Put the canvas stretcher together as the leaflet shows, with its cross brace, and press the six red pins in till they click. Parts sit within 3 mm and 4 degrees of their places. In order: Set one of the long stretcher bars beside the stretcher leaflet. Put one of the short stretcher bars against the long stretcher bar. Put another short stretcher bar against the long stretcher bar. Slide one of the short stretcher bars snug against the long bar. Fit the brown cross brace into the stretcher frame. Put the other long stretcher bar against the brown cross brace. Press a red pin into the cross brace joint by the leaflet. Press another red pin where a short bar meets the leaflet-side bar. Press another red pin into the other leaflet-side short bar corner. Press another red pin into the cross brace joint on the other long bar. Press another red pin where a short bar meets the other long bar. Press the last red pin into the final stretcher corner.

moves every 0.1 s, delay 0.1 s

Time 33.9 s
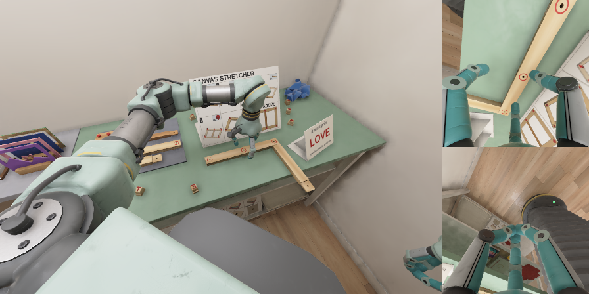C548 R612614258500600501411500453000t500495646i505503647m495503647e639552194 L522619361500600500407500536085t500536647i550471647m450471647e452561349 E527548

L449499508500521500500
L468499504
L483499502500507501500
hold
hold
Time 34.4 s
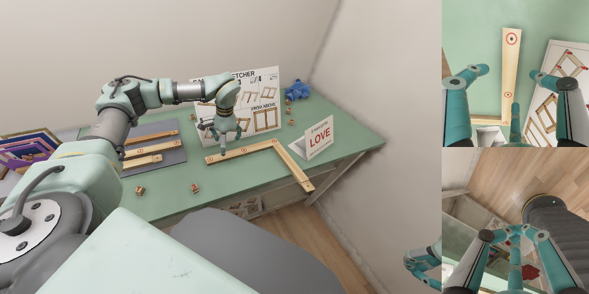C548 R612614258500600501411500453000t500495646i505503647m495503647e640552194 L503619365501600500419501559085t500536647i550471647m450471647e434559347 E527548

L499499499
hold
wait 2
L500499499
hold
hold
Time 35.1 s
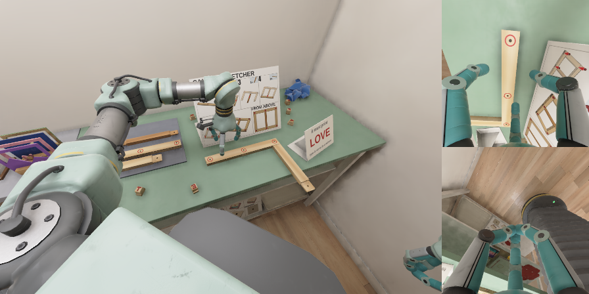C548 R612614258500600501411500453000t500495646i505503647m495503647e640552194 L503619365500600499419500559085t500536647i550471647m450471647e434558347 E527548

hold
hold
B501499504
B502495516
B504490534
B506485551
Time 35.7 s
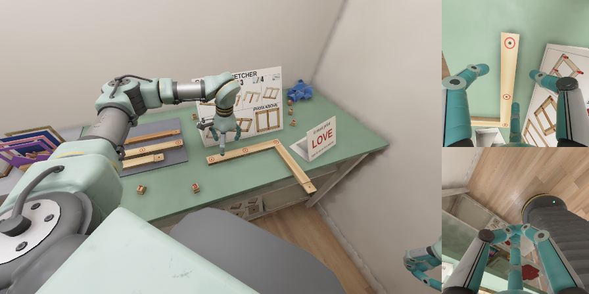C548 R612614258500600501411500454000t500495646i505503647m495503647e639552192 L503619365500600499419500559085t500536647i550471647m450471647e436559348 E527548

B508481563
B509479569
B510479570
B509481565
B507484555
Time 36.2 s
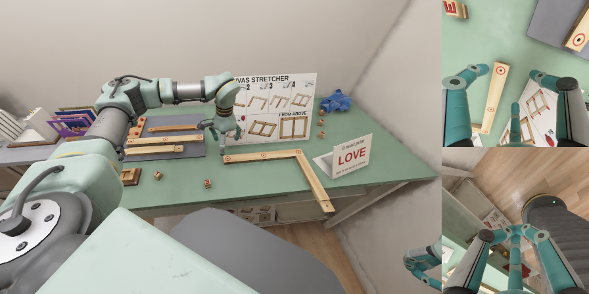C548 R612614258500600501411500453000t500495646i505503647m495503647e637552191 L503619365500600499419500559085t500536647i550471647m450471647e436559349 E527548

B505488539
B503494521
hold
hold
hold
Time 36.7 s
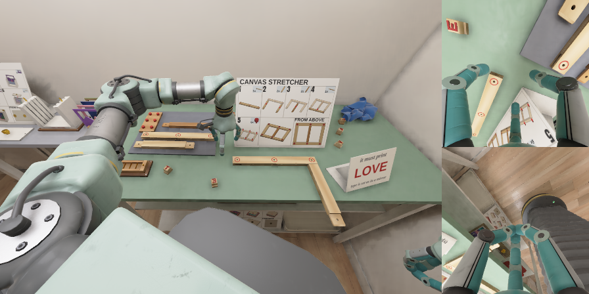C548 R612614258500600501411500453000t500495646i505503647m495503647e639552194 L503619364500600499419500559085t500536647i550471647m450471647e433559347 E527548

hold
hold
L486499501500505500500
L470500504500512500500
L446501508500521500500
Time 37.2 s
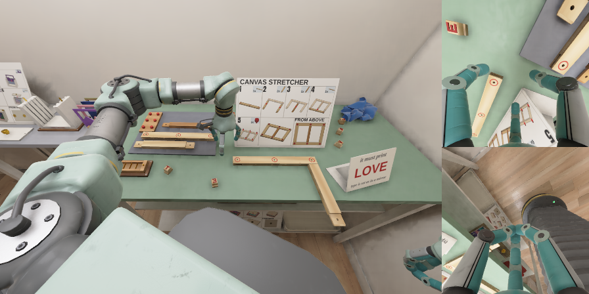C548 R612614258500600501411500454000t500495646i505503647m495503647e639552194 L501619365500600499421500561085t500536647i550471647m450471647e434558347 E527548

L429503511500528500500
L418503514500533500500
L414503515500535500500
L415501516500536500500
L417501515499535500500
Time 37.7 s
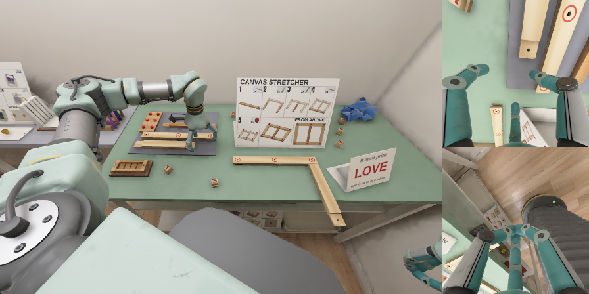C548 R612614258500600501411500454000t500495646i505503647m495503647e640552194 L474620370500600500450500586085t500536647i550471647m450471647e413556340 E527548

L423501513499532500500
L429502511500529500500
L435504509500527500500
L441508508500525500500
L455514506500519500500
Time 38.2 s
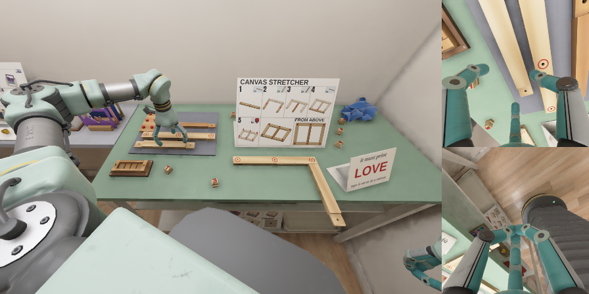C548 R612614258500600501411500453000t500495646i505503647m495503647e640552194 L445622375500600499489501599085t500536647i550471647m450471647e395553329 E527548

L470518503500513500500
L484515501
L493509500
hold
hold
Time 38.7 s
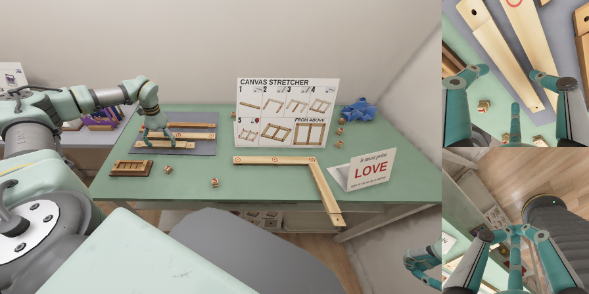C548 R612614258500600501411500453000t500495646i505503647m495503647e640552194 L435628376500600499504501600085t500536647i550471647m450471647e390554324 E527548

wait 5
L501498499
hold
hold
Lt500496500
hold
hold
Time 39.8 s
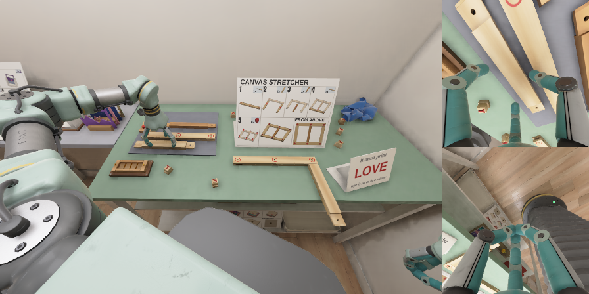C548 R612614258500600501411500453000t500495646i505503647m495503647e640552194 L436628376500600499504501600084t500534647i550471647m450471647e390555324 E527548

hold
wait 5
L499506497
L498512496501500500500
L498518496
L498518497
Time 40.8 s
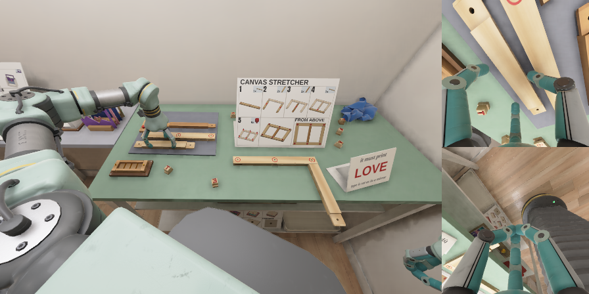C548 R612614258500600501411500453000t500495646i505503647m495503647e640552194 L435630376500600499504501600082t500532647i550471647m450471647e390555324 E527548

L499513498
hold
hold
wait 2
Lt500492501i490506500m510506500
hold
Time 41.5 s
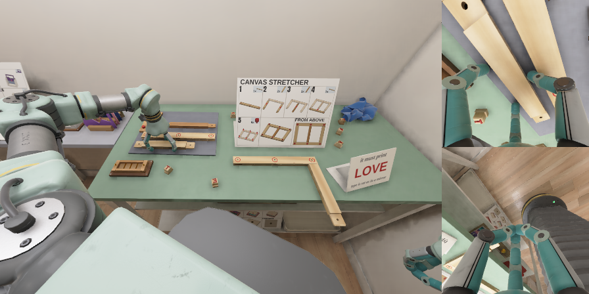C548 R612614258500600501411500453000t500495646i505503647m495503647e640552194 L435634376500600500504500600082t500532647i550471647m450471647e390557324 E527548

Lt500492500i490506500m510506500
Lt500490499i491506500m510506499
Lt500489498i490507499m510506499
Lt500488497i492507499m508506499
Lt500485495i496507499m503506500
